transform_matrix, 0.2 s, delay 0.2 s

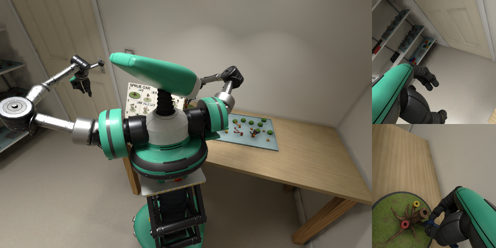R 637 -287 93, 0 0 -100, 92 39 0, 2, tips 15 34 124, 16 57 125, 7 45 62, -10 43 56, -22 42 51. L 475 368 331, 0 1 -100, -85 -53 0, 45, tips 15 -16 124, 24 -76 125, 6 -77 125, -10 -40 66, -21 -39 59. Base. Camera -513 91 835, 74 -23 -63, -28 -96 3
right matrix: -0.388 0.922 -0.003 0.637 0.922 0.388 -0.003 -0.287 -0.002 -0.004 -1.000 0.093; gripper: 0.002; thumb: 0.015 0.034 0.124; index: 0.016 0.057 0.125; middle: 0.007 0.045 0.062; ring: -0.010 0.043 0.056; little: -0.022 0.042 0.051
left matrix: 0.530 -0.848 -0.001 0.475 -0.848 -0.530 0.005 0.368 -0.005 -0.002 -1.000 0.331; gripper: 0.045; thumb: 0.015 -0.016 0.124; index: 0.024 -0.076 0.125; middle: 0.006 -0.077 0.125; ring: -0.010 -0.040 0.066; little: -0.021 -0.039 0.059
base: 0.000 0.000 0.000

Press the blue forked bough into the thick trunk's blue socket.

right matrix: -0.387 0.922 -0.002 0.637 0.922 0.387 -0.003 -0.288 -0.002 -0.003 -1.000 0.095; gripper: 0.006; thumb: 0.015 0.031 0.124; index: 0.016 0.060 0.126; ring: -0.010 0.042 0.056; little: -0.021 0.042 0.051
left gripper: 0.046
